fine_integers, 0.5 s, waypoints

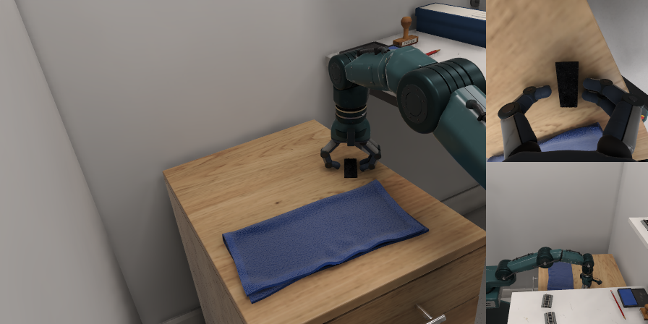R 665 -24 0, 7 0 -100, -55 -83 -4, 39, tips 0 -27 108, 10 26 109, -10 26 109. Camera -17 433 524, 82 -27 -50, -39 -91 -15
66455,-2398,31,-29885,9037,-1142,3925,0,-2744,10837,967,2643,10886,-967,2599,10856

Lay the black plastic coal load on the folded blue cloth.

66473,-2417,-108,-29860,9048,-1149,2929,0,-2246,10832,967,2001,10887,-967,1961,10900
